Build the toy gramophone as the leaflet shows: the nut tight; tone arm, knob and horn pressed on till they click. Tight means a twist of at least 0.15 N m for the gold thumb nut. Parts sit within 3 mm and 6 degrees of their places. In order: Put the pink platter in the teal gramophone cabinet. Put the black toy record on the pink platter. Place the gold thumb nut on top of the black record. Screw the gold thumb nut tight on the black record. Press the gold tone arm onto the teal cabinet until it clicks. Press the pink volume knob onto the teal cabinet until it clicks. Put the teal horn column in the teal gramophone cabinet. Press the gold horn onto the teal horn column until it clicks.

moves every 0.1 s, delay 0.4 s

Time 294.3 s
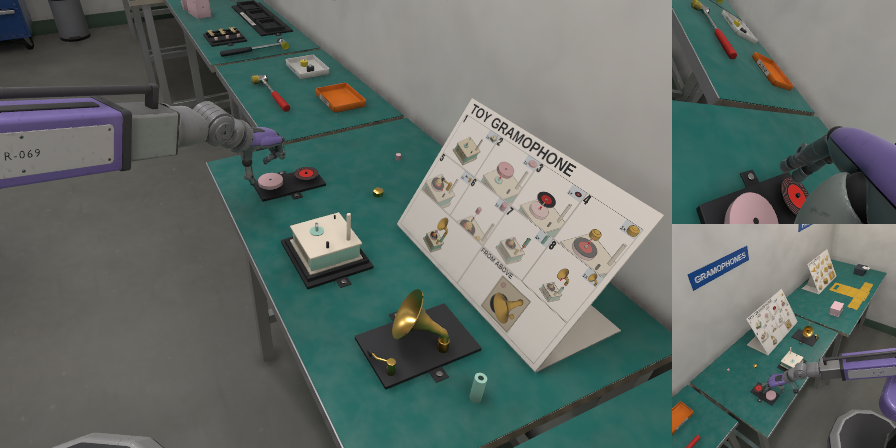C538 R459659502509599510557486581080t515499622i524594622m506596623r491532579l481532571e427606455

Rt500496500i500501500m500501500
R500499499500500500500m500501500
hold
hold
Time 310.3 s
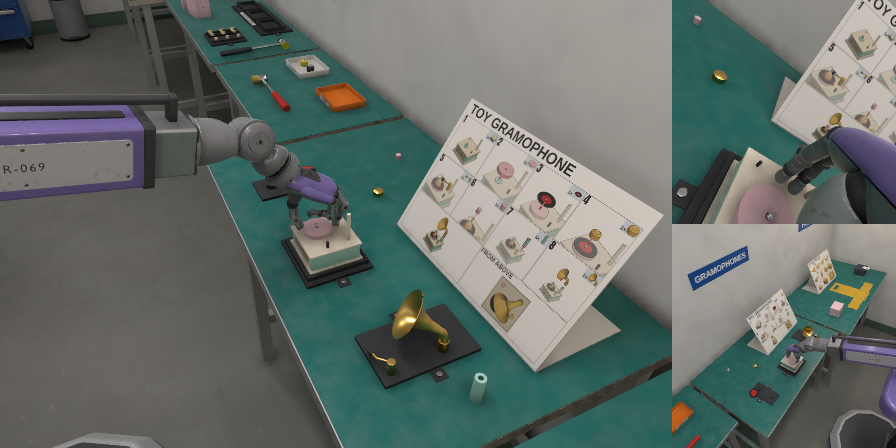C538 R489653446500600500597500524053t515513622i524582623m506581623r491531578l481533570e443597422

R493485527507496491500t500492500i500508500m500508500
R489493541509494487500
R486499551511494485500
R486502553512493484500
R487505554513493484500
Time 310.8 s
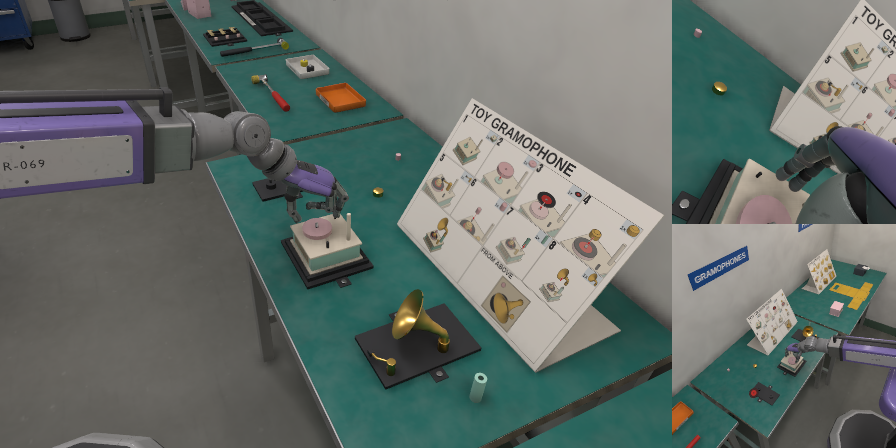C538 R489649451506600504596493527066t515507622i524588623m506588623r491531578l481533570e440595424

R487506554512492486500
R486506557508491491500
R487506558504491496500
R489506557501491499500
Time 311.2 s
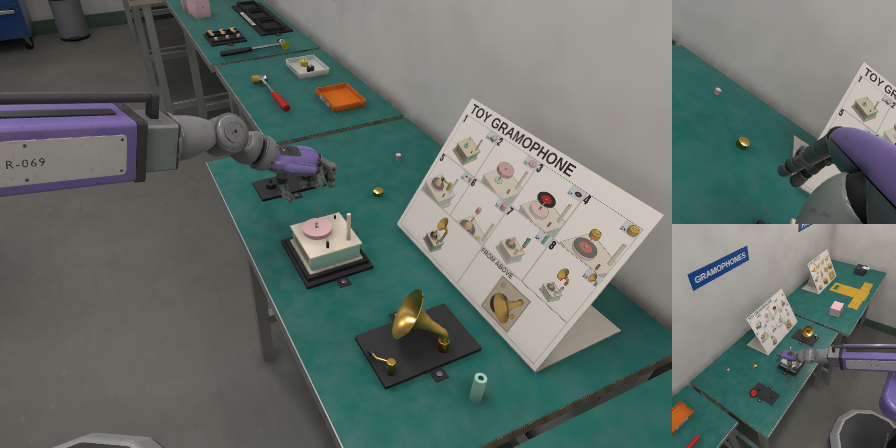C538 R484649473526595520589469532070t515505622i524590623m506590623r491531578l481533570e430603434

R490506555501491500500
R494510544501493500500
R499513530501495500500
R501510515
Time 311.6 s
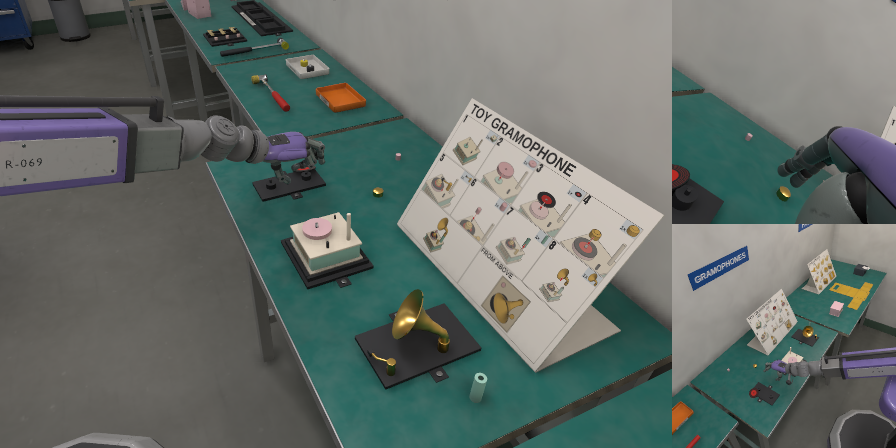C538 R479652496530591529582460540070t515505622i524590623m506590623r491531578l481533570e428610449

R500504505500498501500
hold
hold
hold
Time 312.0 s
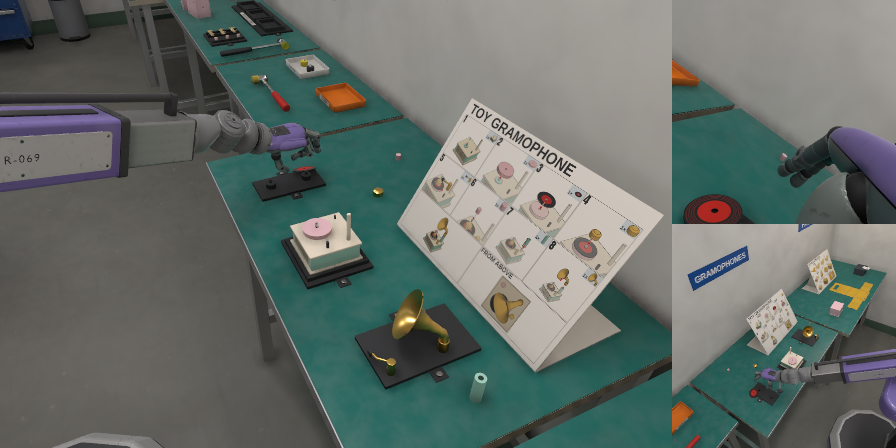C538 R478656510528591532579459546070t515505622i524590623m506590623r491531578l481533570e429614459

R500500505495505501500t500504500i500497500m500497500l501500501
R500500512490510502500i500499500m500498500
R500501516487513503500t500514499i500494501m500493500r501499497l501499499
R500501517487514503500t500501500i500498500m500498500r500500499l500500501
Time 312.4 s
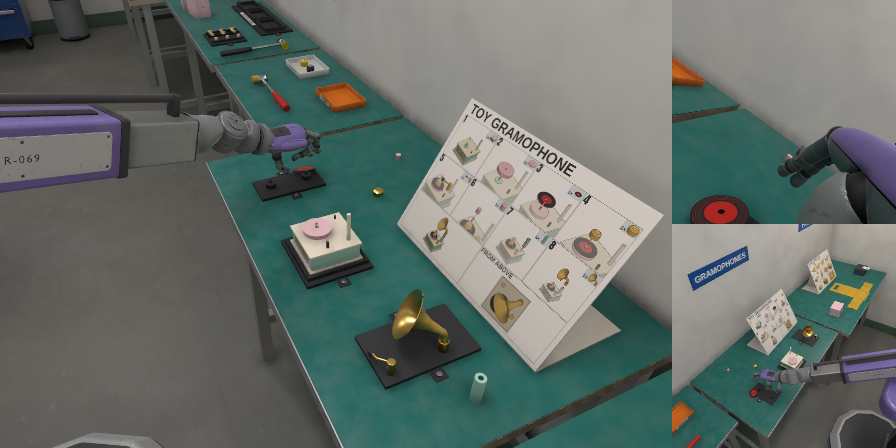C538 R478656510527591532579460546070t515505622i524590623m506590623r491531578l481533570e430614459

R500502516486514503500t500506499i500494500m500496499r500500498l501500500
R499501517486513503500t500494500i500502500m500502500r500500501l500501501
R499502517486513504500t500496500i500502499m500502500
R500502517487513504500
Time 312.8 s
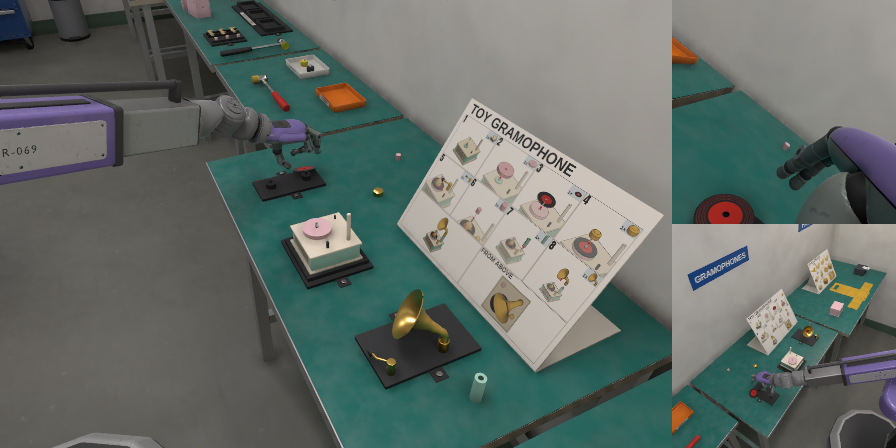C538 R478658515527595513587470539056t515514622i524586623m506585623r491531577l482532569e428611473

R500504516486513503500
R500507514486513503500
R501510510486513503500
R503512505488512503500
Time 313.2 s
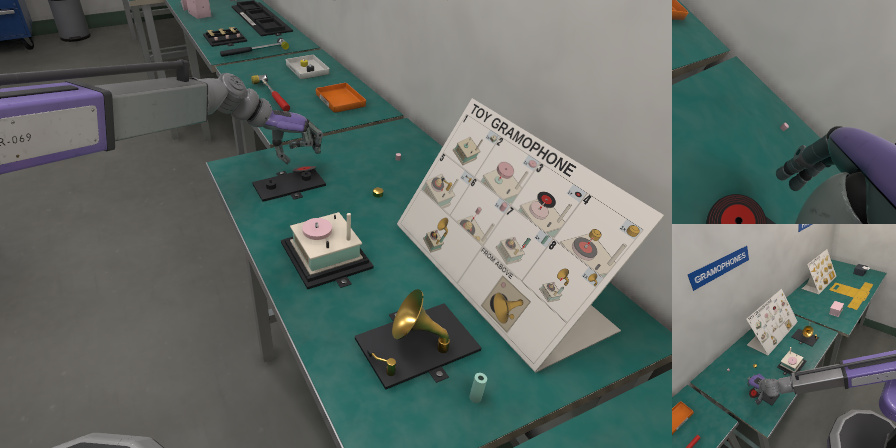C538 R478659521523597491594480527062t515509622i524586623m506586623r491531579l482533570e429609493

R502514499491508503500
R502514495495504502500
R501509495
hold
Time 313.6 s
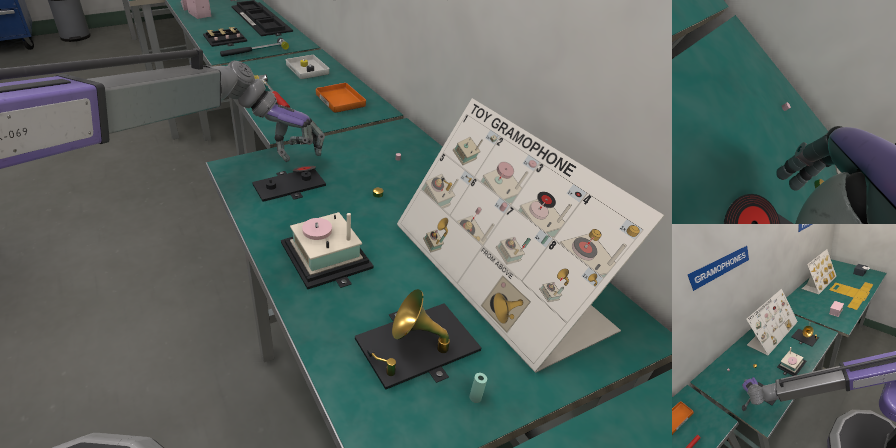C538 R478663525515594470598488512063t515509622i524587622m506587623r491531579l482533570e432612511

hold
hold
R500501498
R500504497501500499500
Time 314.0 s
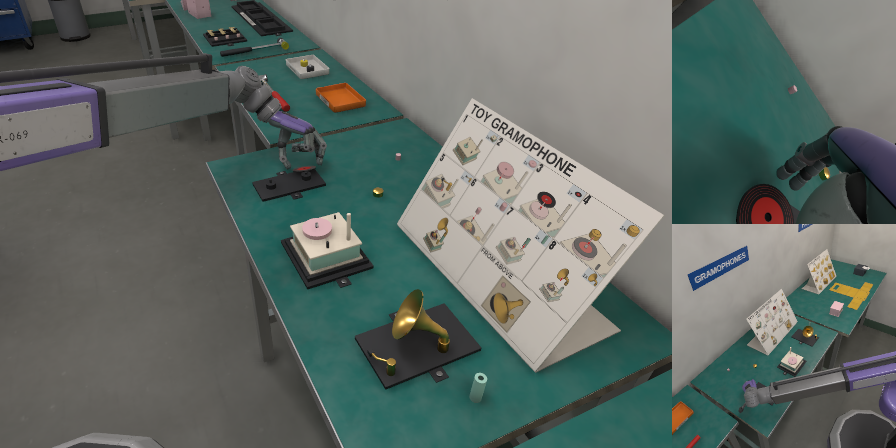C538 R478667523513593465599490509063t515509622i524587622m506587623r491531579l482533570e434615513

R500506497
R500505498
R500503498
hold
hold
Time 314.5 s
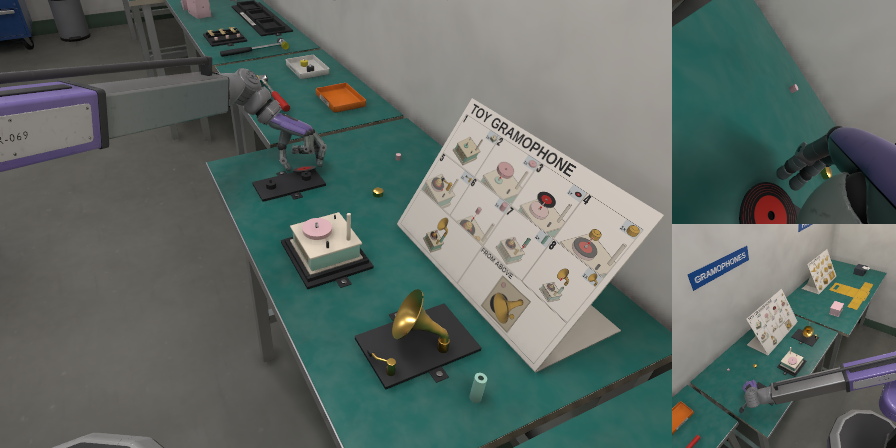C538 R479669523513593466599489509063t515509622i524587622m506587623r491531579l482533570e433617512

hold
R501500498500501501500i500497500
R501500498499501502500t500506500i500494501m500496500r500500498l501500500
R501500499500501502500t501515499i499491501m500492500r500499496l501499497
R500500499t501521497i499489500m500489499r500499496l501499496
R500499499500500500500t500497500i500503500m500501500r500500501l500500502
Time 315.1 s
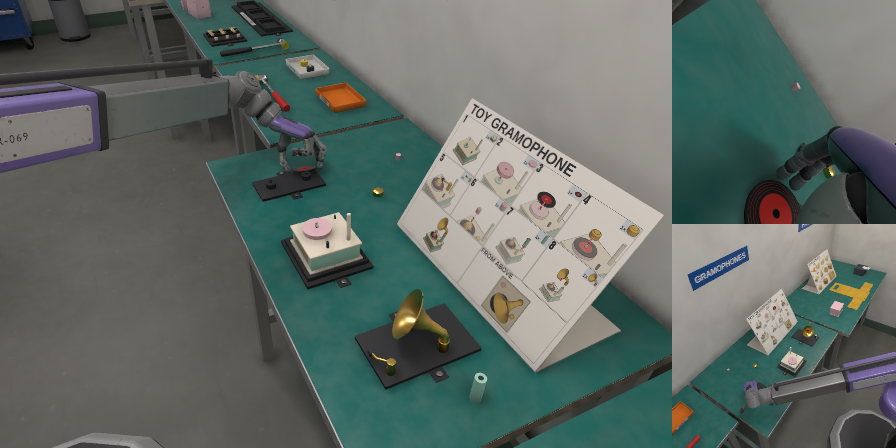C538 R478670523513593466599490509062t515509622i524586622m506587623r491531579l482533570e434617512

Rt500494501i500505500m500503500l500501502
Rt501493501m500504500l500501502
Rm500502500l500500502
Rt501495500i500499500l500500501
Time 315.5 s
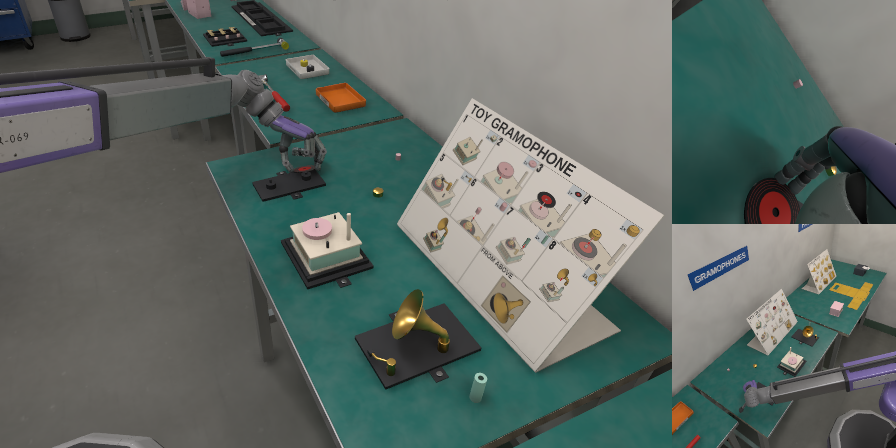C538 R479670523510593465599492508049t515517621i523580623m506581623r492530575l482532567e435617513

Rm500499500l500500501
hold
hold
R500499498506500501500t501493500i500504500m500503500
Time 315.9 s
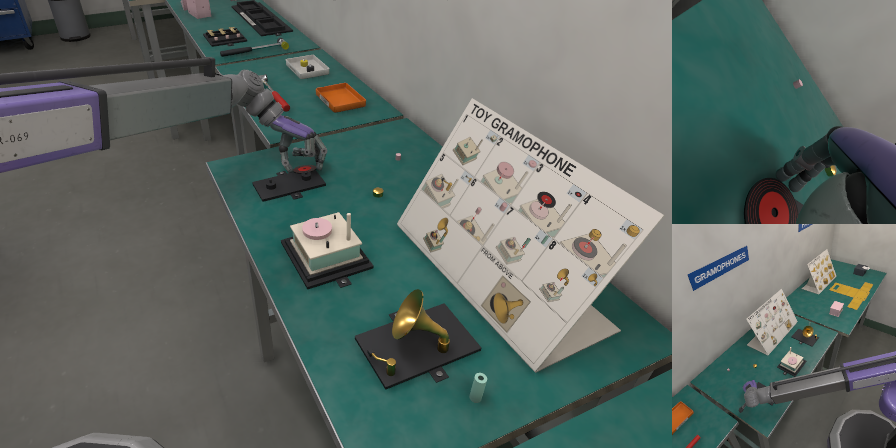C538 R479670523510593465599492508058t515512622i523585623m506585623r491531578l482532570e435617513

R501498497512500503500
R502498496517500505500t502493500
R502499496518500505500
R502500496518500505500t501498500
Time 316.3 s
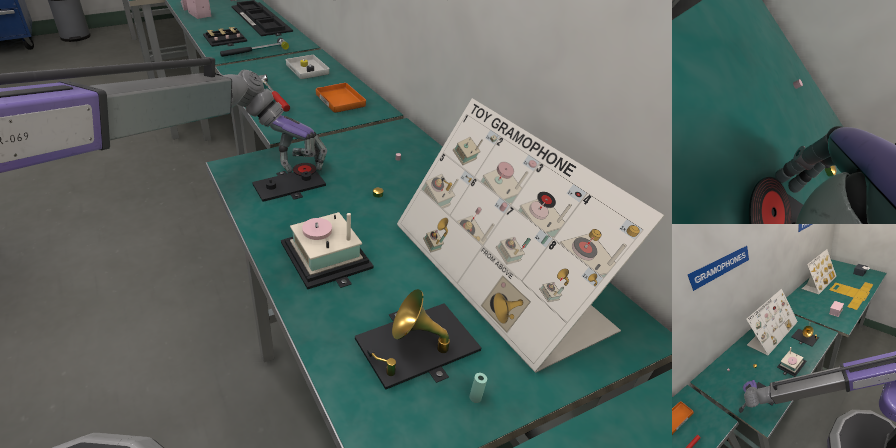C538 R479670523510593465599492508058t514511622i523584623m506584623r491531579l482532570e435617512

R501500496517500505500
R502500497512500503500t500499500
R502499498t500501500
R503500499t499502500
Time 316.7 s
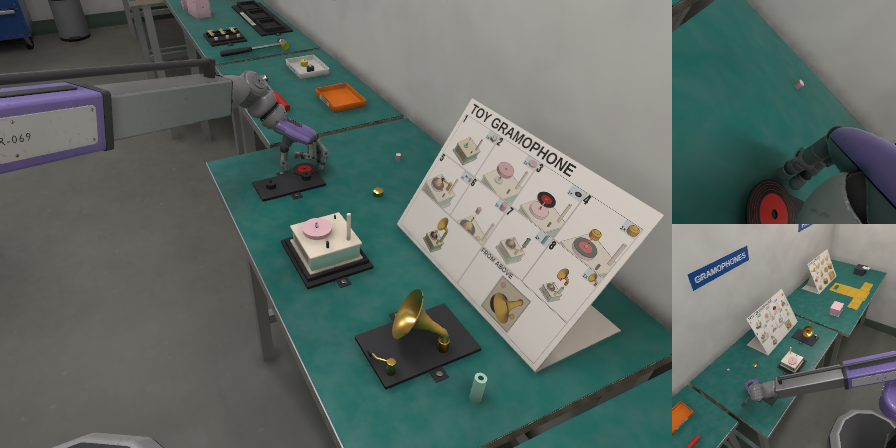C538 R479670523504599487600497507068t516505622i523588623m506587623r491531579l482532570e438614501

R503500499t499503500
R503499499
R503499499t499503500
R502499499
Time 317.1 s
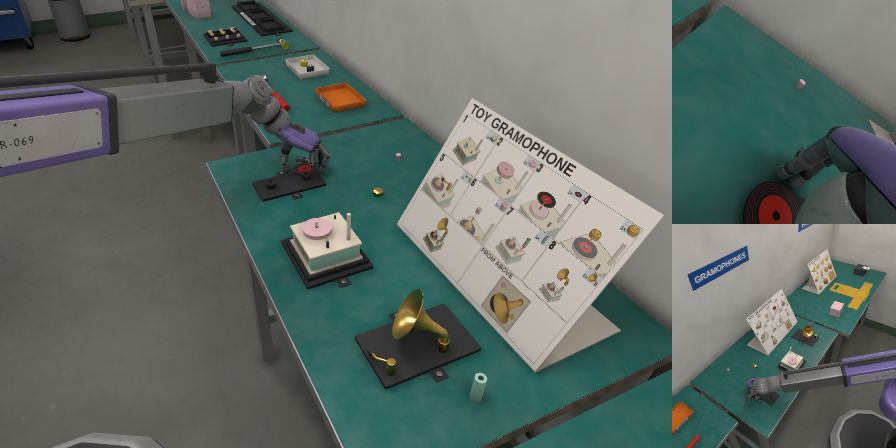C538 R480671522500600500600500507068t516505622i523588623m506587623r491531579l482532570e439614496

Rt500501500
hold
hold
Rt500504500m500496500
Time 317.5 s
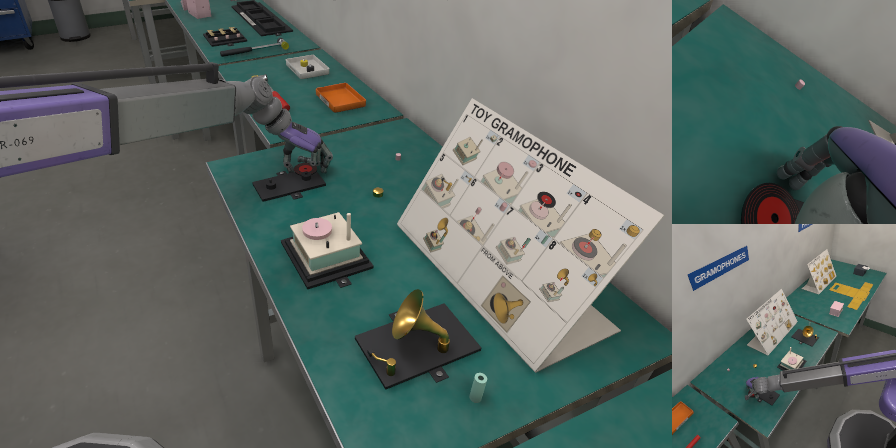C538 R481671522500600500600500507065t515507622i523588623m506587623r491531579l482532570e441614496

Rt500505500i500496500m500495500
Ri500493500m500495500
Rt500504500i500497500m500497500
Ri500497500
Rt500503500
Rt500501500i500502500m500499500
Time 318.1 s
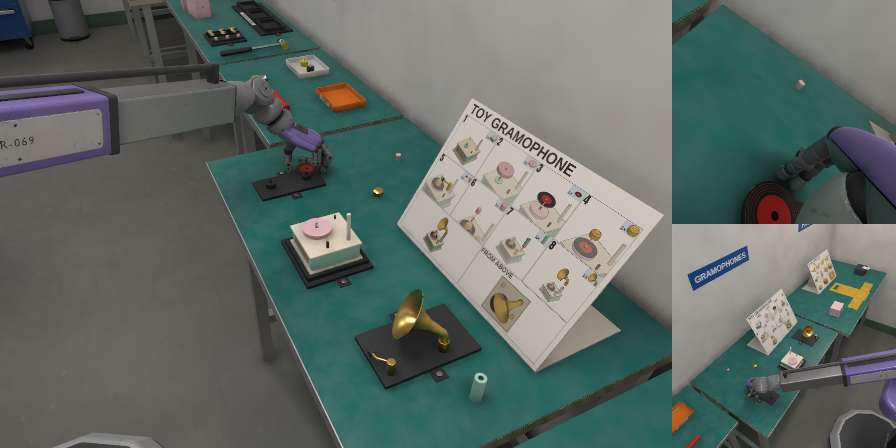C538 R481671522500600500600500507060t515510622i523585623m506583623r491531579l482532570e441614496

Rt500506500i500499500m500496500r500500497l501500499
Rr500499496l501499496
Rr500499496
Rt500506499i500498500m500497499r500499496l501499496
Rr500499496l501500496
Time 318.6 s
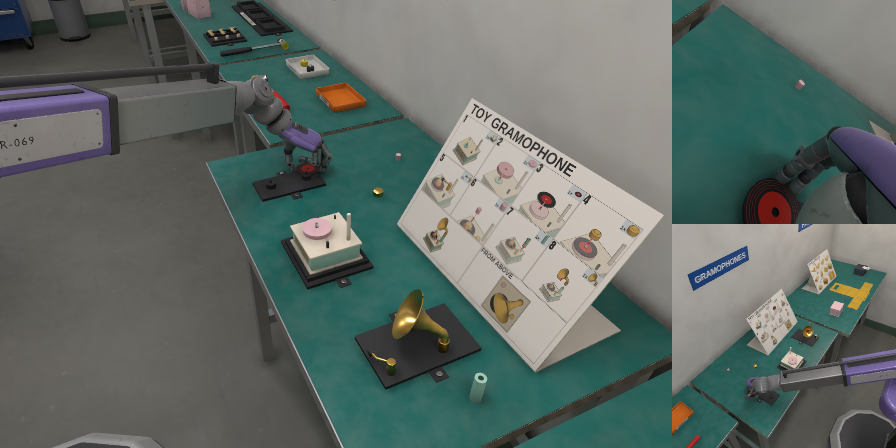C538 R481671522500600500600500507055t515512622i523582623m506581623r491531578l482532570e441614496

Ri500498500r500499496
Rm500497500r500499496l501500497
Rr500500496
Ri500497500
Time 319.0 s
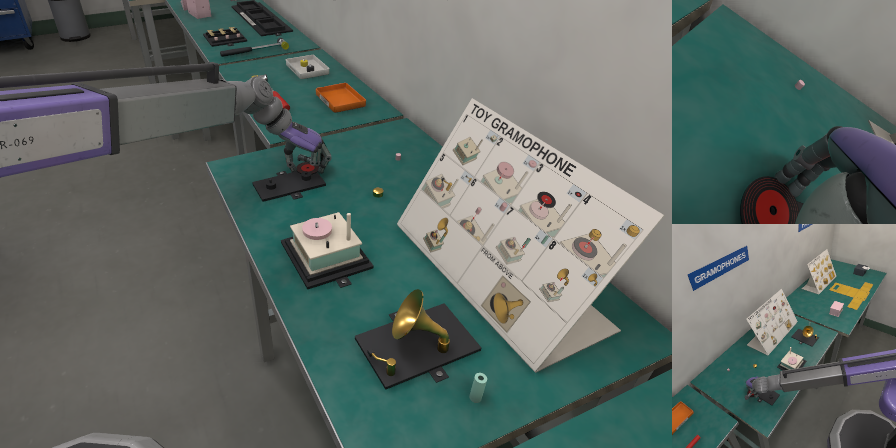C538 R481671522500600500600500507051t515514622i523581623m506578623r492530574l483531565e441614496

R500498499r500500497
R500496499i500498500r500500498l500500501
R501493500t499503500i500499500m500498500r500500499l500500502
R500491500r500501501l500500503
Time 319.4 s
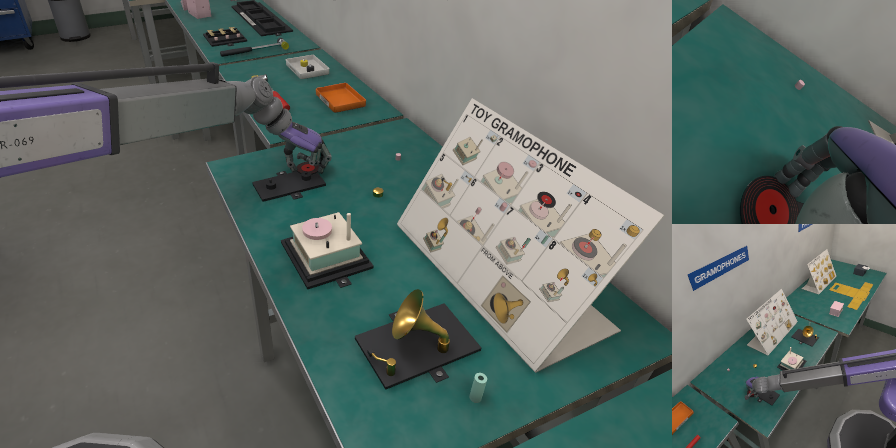C538 R481671522500600500600500507050t516514622i524580623m506578623r492529569l483531561e441614496

R500489499t500502500i500499500m500499500r500501502l500501504
R499489498r499501503l500501504
R500489498t500502500r499500503l500501504
R499490498
Rr500500501l501500503
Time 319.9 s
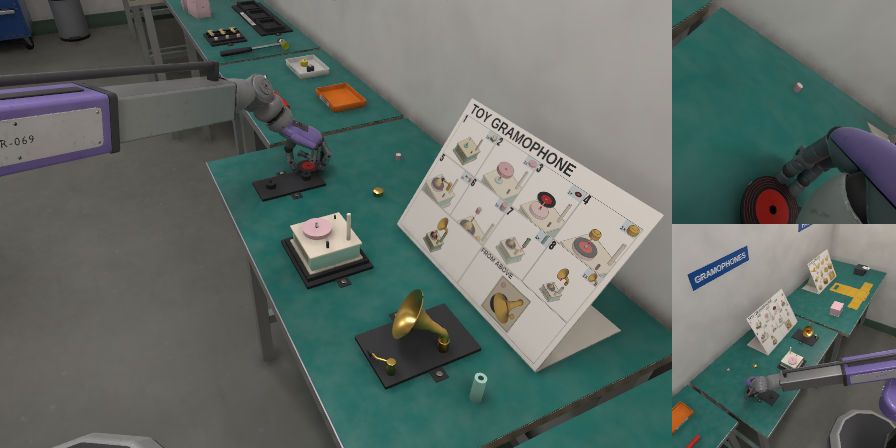C538 R482668523500600500600500507051t515514622i524581623m506578623r492530570l483531563e441611496

Rt501501500r500500501
R500498499
hold
Rl500501501
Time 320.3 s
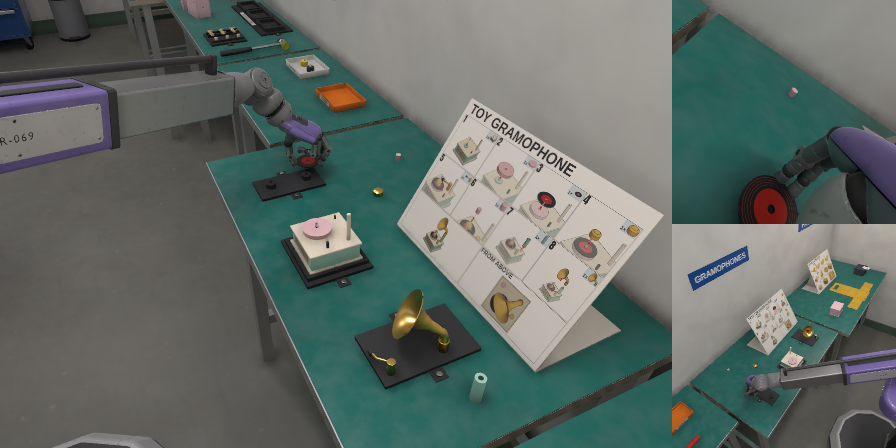C538 R481665522500600500600500507050t515514622i524581623m506578623r491530574l482532566e440608496

R500499496
R499498489
R499498482r500501500
R499498477l501500501
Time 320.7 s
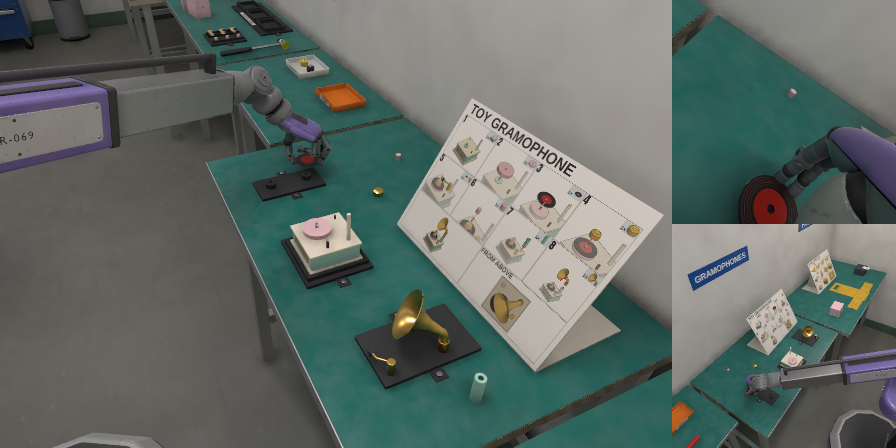C538 R481664522500600500600500507051t516513622i524581623m506578623r491530576l482531568e440608496

R499499477
R499499479
R499498485t500501500
Rr500499500
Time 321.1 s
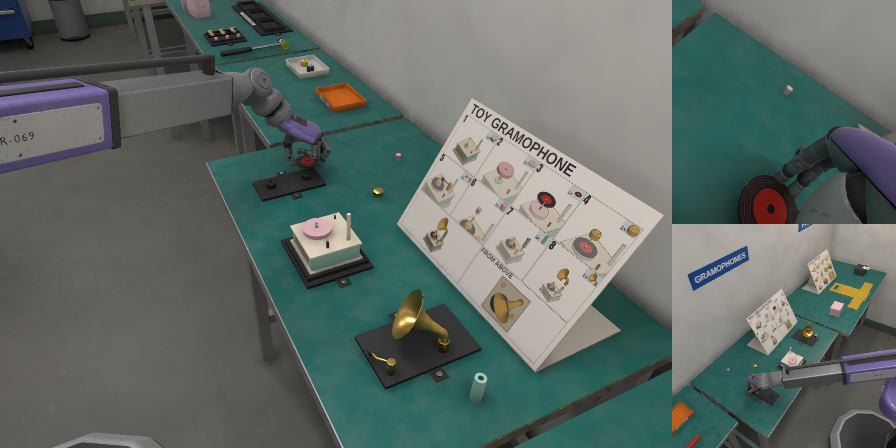C538 R481664518501600500600499507051t516513622i524581623m506578623r491531576l482532568e440608490

hold
R500499499i499500500
hold
R500498498r500500499
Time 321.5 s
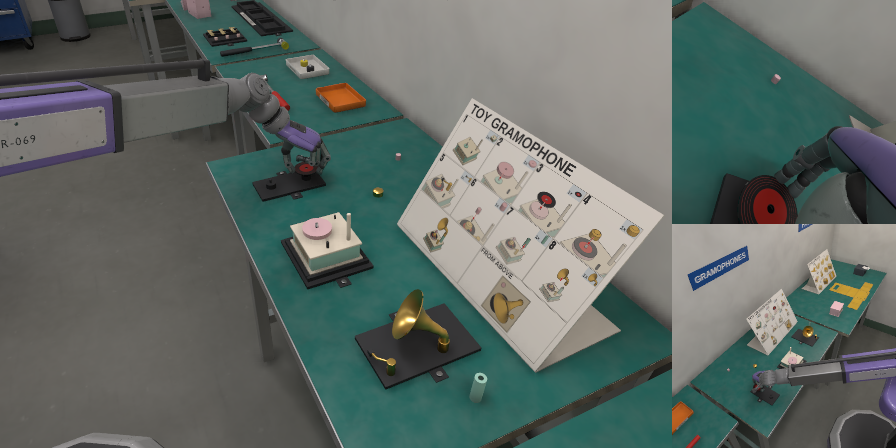C538 R481664511501600500600499507051t516513622i524581623m506578623r491531576l482532568e439608485

R500492493
R501486486500499500500
R503483473500498500500i501499500
R505485460500497500500
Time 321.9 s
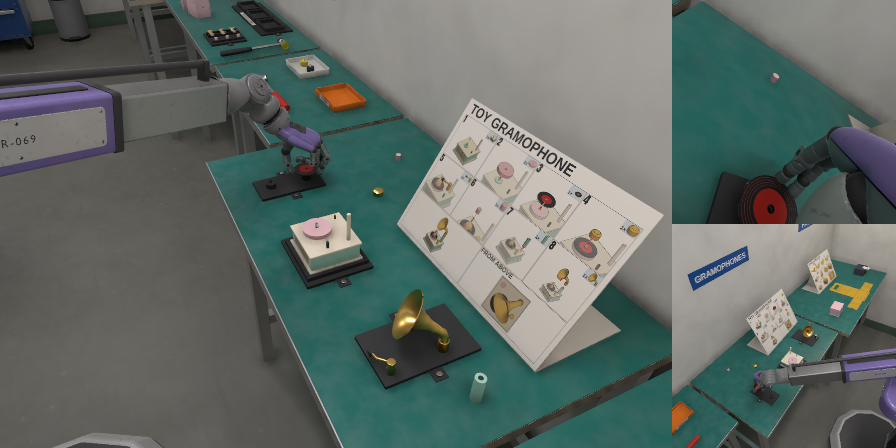C538 R481664511500600500600500507051t516513622i523581623m506578623r492531577l482532568e439608485

R506487449500496500500t499501500
R506488446500496500500
R507488445500496500500
R507487446500496500500t501502500
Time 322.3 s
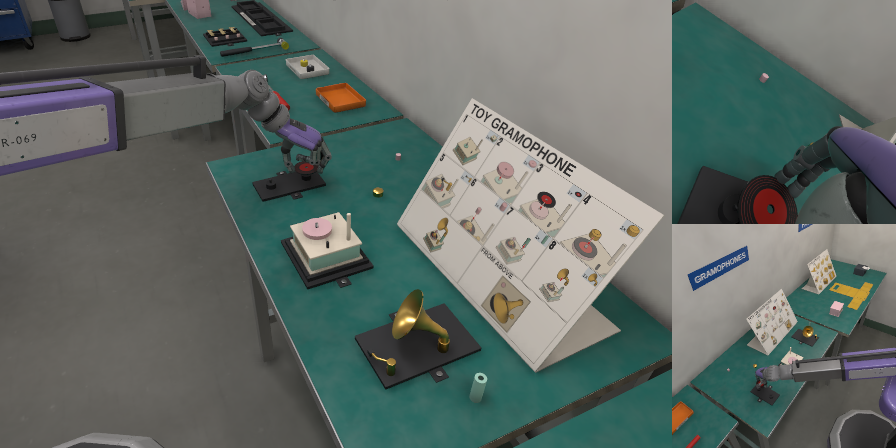C538 R482659501500600500600500509051t516513622i524581623m506577623r492531577l482532568e440603475

R507487446499496500500
R507487446499496500500
R507488445499496500500
R506488445500496500500
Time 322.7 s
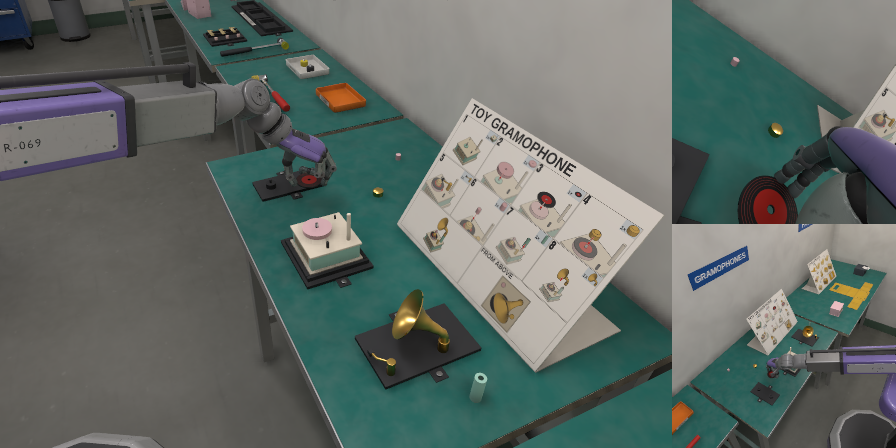C538 R485654480500600500599499515051t515513622i524581623m506577623r492531577l482532568e441599454

R506491448500497500500
R505495453500497500500
R504504466499498500500
R502510480499498500500
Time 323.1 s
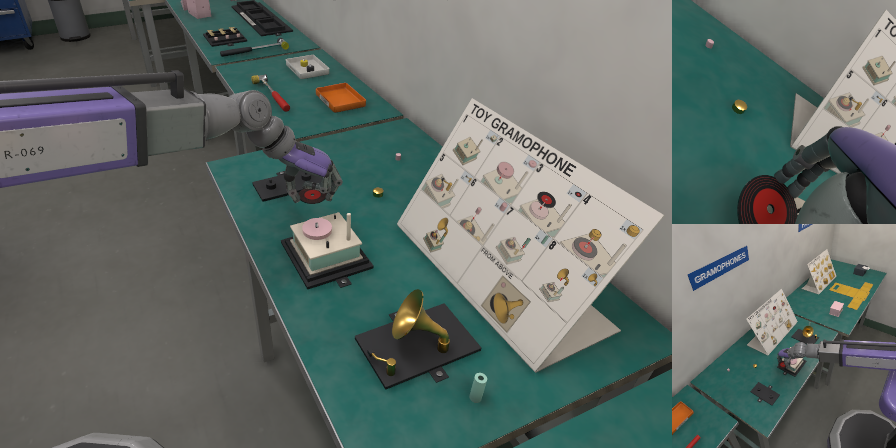C538 R488650459500600500598500521051t516513622i524581623m506577623r492531577l482532568e442594434

R501510492
hold
R500500499
hold
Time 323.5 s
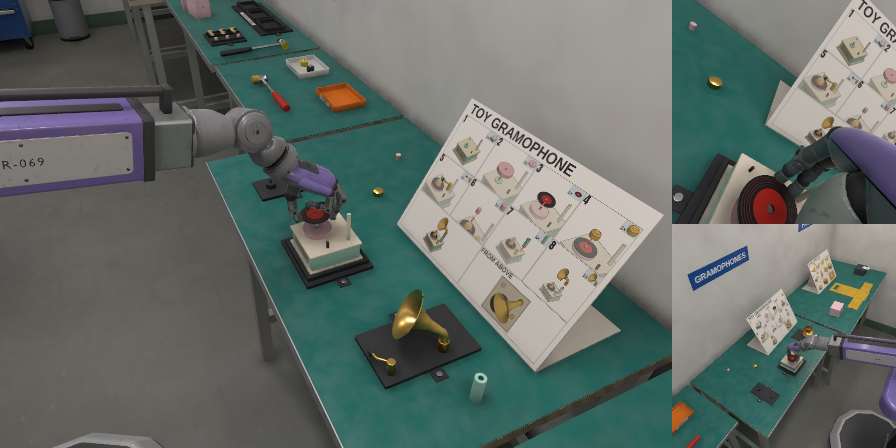C538 R489650445500600500597500524051t516513622i524581623m506577623r492531577l482532568e443595421

hold
R501500500
R501502500
R501503500
R500503500
R499502499
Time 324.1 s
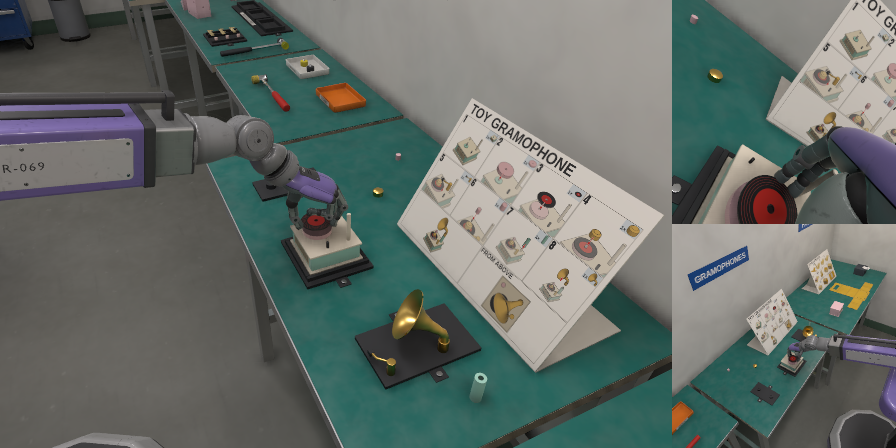C538 R489652444500600499597500524051t516513622i524581623m506577623r492531577l482532568e443596421

R499502499
R499502499
R500502499
R500501499
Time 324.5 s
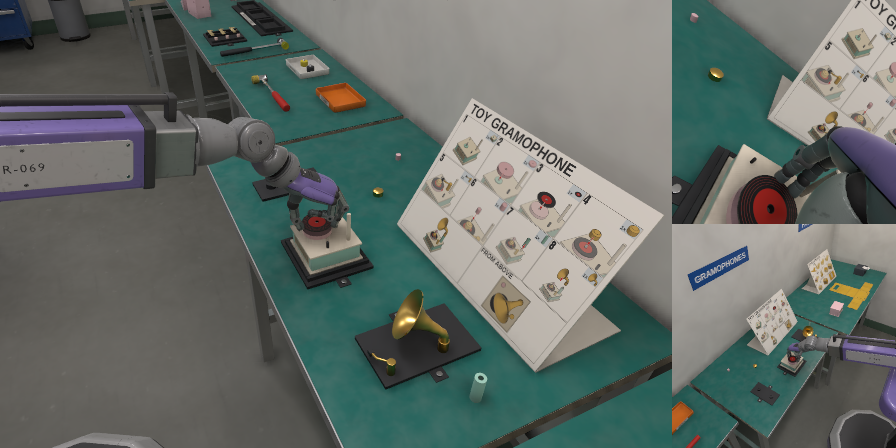C538 R490653445500600499597500524051t516513622i524581623m506577623r492531577l482532568e443597421

hold
hold
R500503499
R500506499
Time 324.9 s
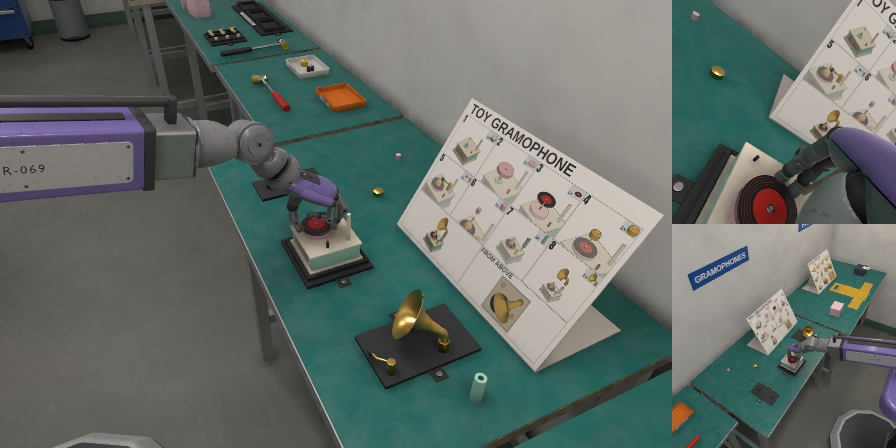C538 R490654445500600499597500524051t516513622i524581623m506577623r492531577l482532568e443598421

R500505499
hold
hold
Rt500501500
hold
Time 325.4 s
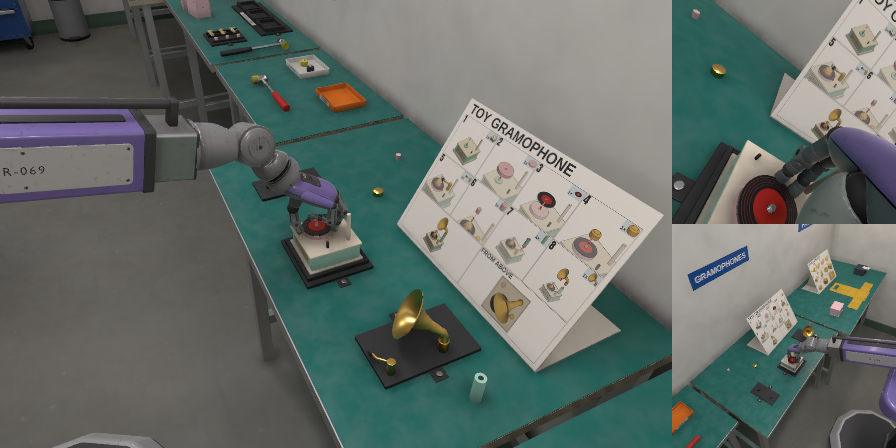C538 R490656445500600499597500525051t516513622i524581623m506577623r492531577l482532568e443599421

Rt500499500i500501500m500501500
hold
Rt500499500i500502500m500502500
Rt500498500
Rt500496500i500503500m500503500
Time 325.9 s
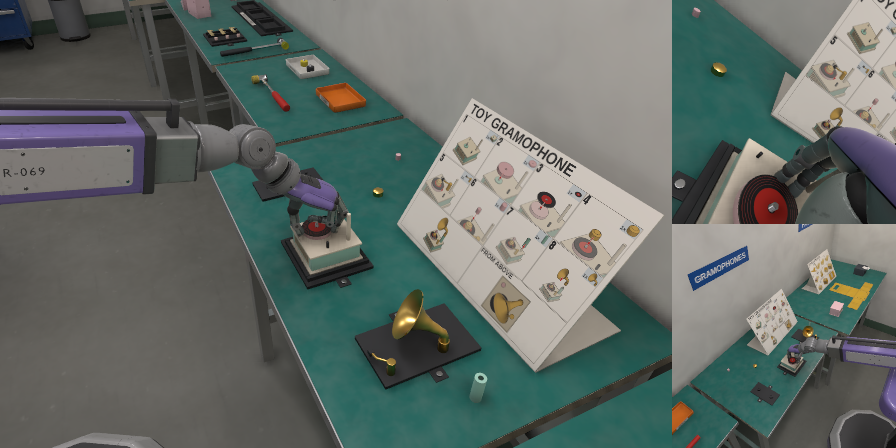C538 R490656445500600499597500524051t516513622i524581623m506577623r492531577l482532568e443599421

Rt500494500i500507500m500509500r500500501l500500501
Rt500493500i500509499m500511500l500501502
Rt499496500i500506500
Ri500501500
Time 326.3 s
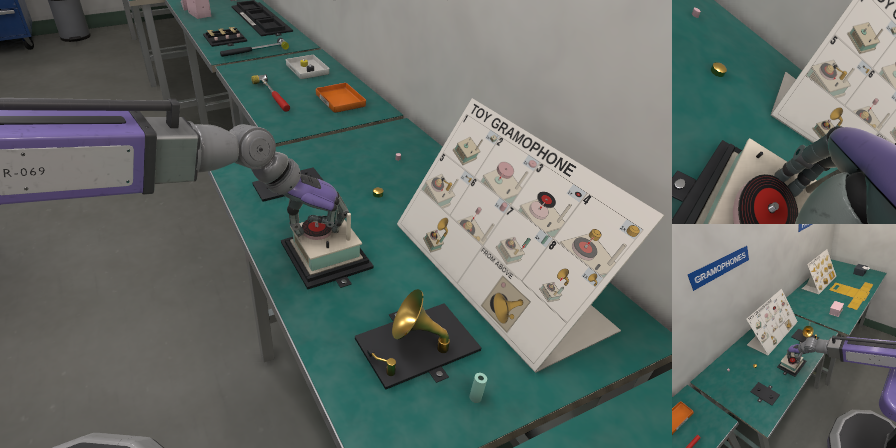C538 R490656445500600499597500524056t516511622i524583623m506580623r492531577l482532568e443599421

hold
hold
hold
R499489499501499500500
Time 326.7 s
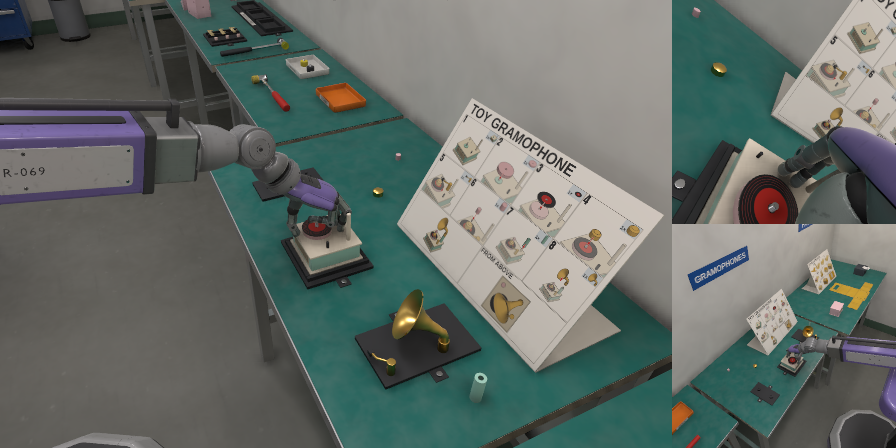C538 R490656445500600499597500524071t515505622i524590623m506591623r492531578l482532570e443599421

R500478501501497498500
R507473513503490494500
R515477528504483490500
R523488540505479487500
R527499545506477485500
R528507547507476485500
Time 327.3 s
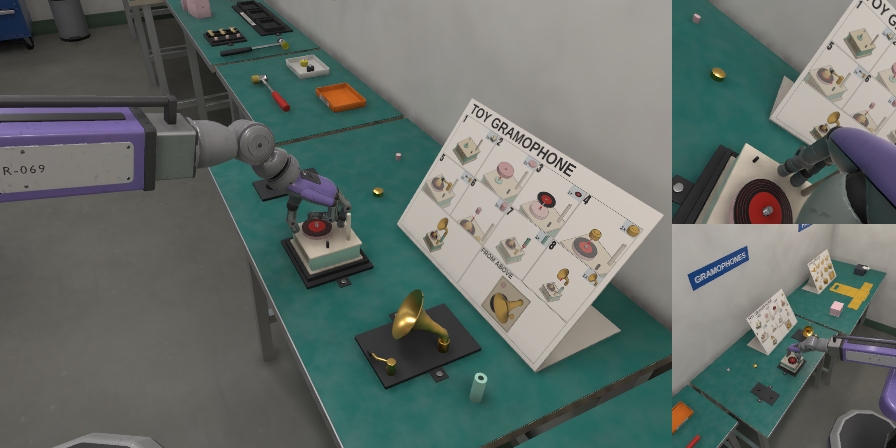C538 R490651445502600500596498527071t515505622i524590623m506591623r492531578l482532570e443595421

R528510547506476486500
R529511548504478487500
R530513549502480489500
R530513549501480490500
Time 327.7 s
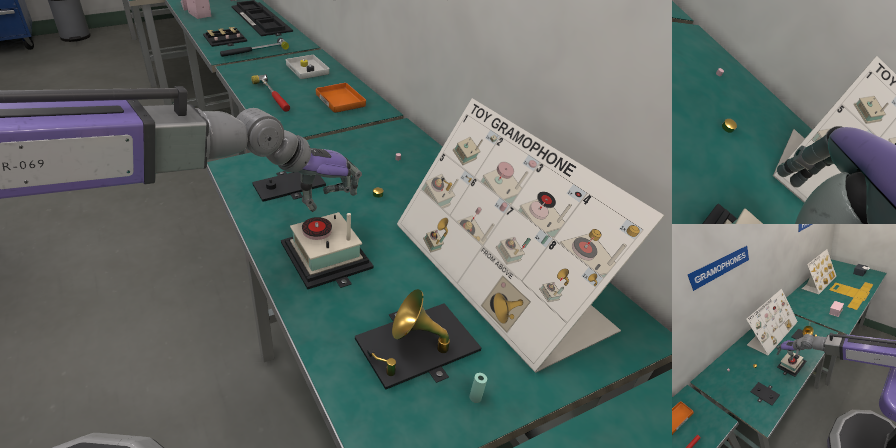C538 R500647462518598509582480553071t515505622i524590623m506591623r492531578l482532570e451599427

R528513545500481491500
R522515535501484492500
R517516525501488494500
R509512513501493496500
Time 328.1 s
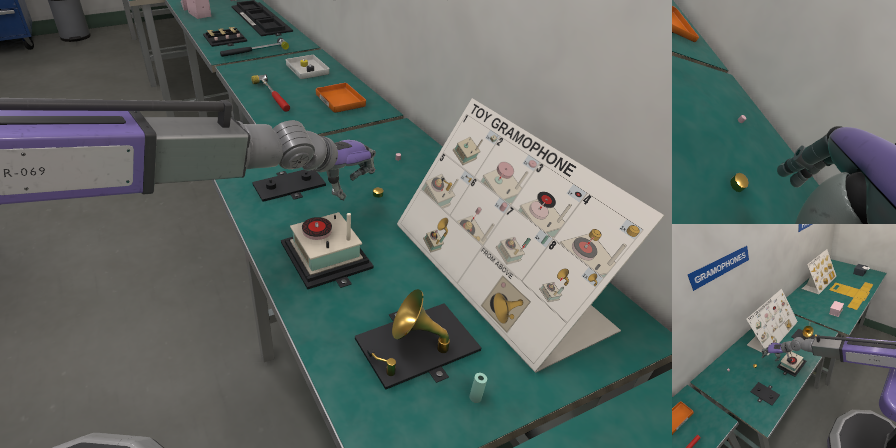C538 R512652482529594519559467573071t515505622i524590623m506591623r492531578l482532570e465608437

hold
hold
hold
hold
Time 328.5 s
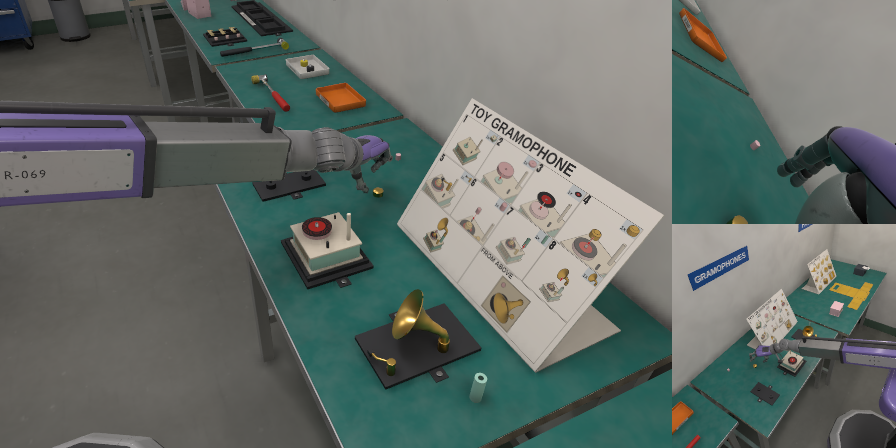C538 R520658495533591525540462583071t515505622i524590623m506591623r492531578l482532570e476615444

R503505502495500506500t500505499i500497500m500497499
R506511505490499513500t500509499i500494500m500494499
R508514506488500516500t500511500i500491500m500491500
R506513504487500516500t500509500i500490500m500490500
